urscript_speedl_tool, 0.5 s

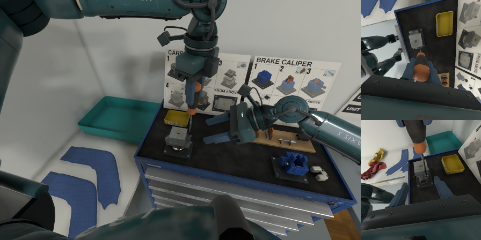R 89 346 311, -81 55 18, 21 0 98, 66. L 36 241 340, -3 100 1, 60 1 80, 29. Base. Head 15 44. Camera 473, 0 70 72, 100 0 0

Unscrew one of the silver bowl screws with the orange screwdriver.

speedl(in_tool([0.000, 0.000, 0.000, 0.00, 0.00, 0.00]), a=5) # right
rq_move(103) # right
speedl(in_tool([0.000, 0.000, -0.006, 0.01, 0.00, -0.06]), a=5) # left
rq_move(255) # left
set_base([0.000, 0.000, 0.000])
set_head([0.00, 0.00])
